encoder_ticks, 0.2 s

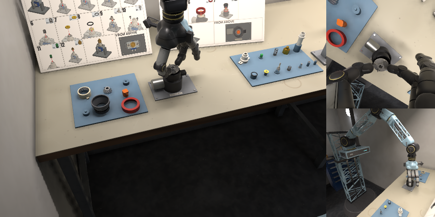R joints -21 56 -14 87 17 41 52, 793 147 89, -2 -2 -100, 60 -80 0, 33, tips 0 -30 158, 30 101 173, 0 26 161, -30 101 173. Torso joints 655. Base. Camera 87 403 693, 66 -20 -73, -30 -95 0
1808,2681,1885,3034,2243,2517,2643,33,0,-30,158,30,101,173,0,26,161,-30,101,173,655,0,0,2048

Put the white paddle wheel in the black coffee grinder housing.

1773,2687,1873,3003,2243,2543,2689,44,0,-37,159,30,108,169,0,33,160,-30,108,169,655,0,0,2048
